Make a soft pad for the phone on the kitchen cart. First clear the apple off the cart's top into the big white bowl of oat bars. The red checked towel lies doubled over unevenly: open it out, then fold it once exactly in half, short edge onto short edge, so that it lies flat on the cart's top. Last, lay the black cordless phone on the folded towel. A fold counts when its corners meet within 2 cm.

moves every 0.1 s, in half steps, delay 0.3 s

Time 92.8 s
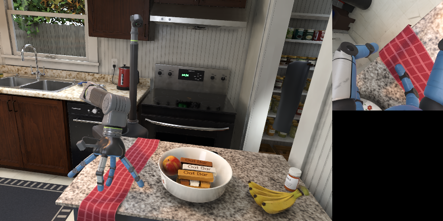C518 R458607402494588453511547587052t500466647i614500629m500534646r386500629e413562510

R538500654490504502500
R538504654490504502500
R538506654490504502500
R538508654490504502500e498438590
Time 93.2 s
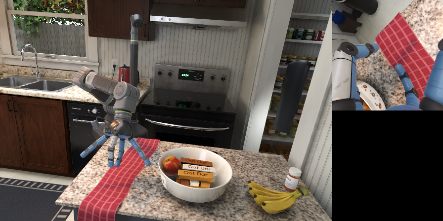C518 R462602419492584446512555583052t500466647i614500629m500534646r386500629e405551521

R538508654492504504500e503444586
R538508654492506504500e506454580
R539506653492506504500e508460572
R539506653490506502500
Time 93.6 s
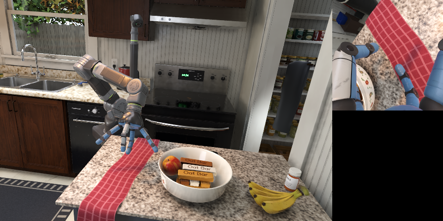C518 R468602446490579440513561578052t500466647i614500629m500534646r386500629e402538539

R537504651489504504500
R537504651489504504500
R537502651489504504500
R539502653490504502500
